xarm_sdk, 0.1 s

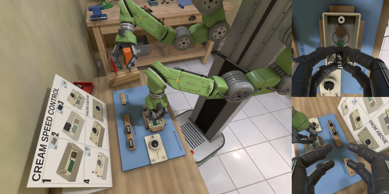R 494 -207 249, 43 57 -70, 79 -61 0, 25, tips 18 -20 146, 18 20 147, -18 20 147, -18 -20 146. L 454 -2 80, 1 -1 -100, -96 28 -1, 10, tips 19 11 146, 18 -15 146, -18 -13 146, -18 13 146. Base. Camera 669 302 655, -31 -56 -77, -86 50 -2
right.set_servo_cartesian([494.4, -206.9, 249.4, -179.7, -45.3, 52.4])
right.set_gripper_position(165)
right.move_thumb(18.1, -20.2, 146.1)
right.move_index(18.4, 20.3, 146.8)
right.move_middle(-18.4, 19.8, 146.7)
right.move_ring(-18.4, -19.6, 146.3)
left.set_servo_cartesian([454.0, -2.1, 80.2, -179.3, -0.2, -106.4])
left.set_gripper_position(65)
left.move_thumb(18.8, 11.1, 146.3)
left.move_index(18.4, -14.6, 146.4)
left.move_middle(-18.4, -12.7, 146.4)
left.move_ring(-18.4, 13.1, 146.4)
base.move(0.0, 0.0, 0.0)

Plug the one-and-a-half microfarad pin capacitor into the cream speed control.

right.set_servo_cartesian([495.5, -207.2, 248.6, -179.7, -45.2, 52.3])
right.set_gripper_position(161)
right.move_thumb(18.8, -20.9, 145.8)
right.move_index(18.4, 20.6, 146.1)
right.move_middle(-18.4, 19.6, 146.5)
right.move_ring(-18.4, -19.3, 146.5)
left.set_servo_cartesian([453.4, -1.2, 70.5, -179.8, -0.1, -106.4])
left.set_gripper_position(0)
left.move_thumb(18.5, -7.7, 137.1)
left.move_index(18.4, 13.0, 132.0)
left.move_middle(-18.4, 14.4, 132.1)
left.move_ring(-18.4, -14.3, 131.9)
base.move(0.1, 0.0, 0.0)
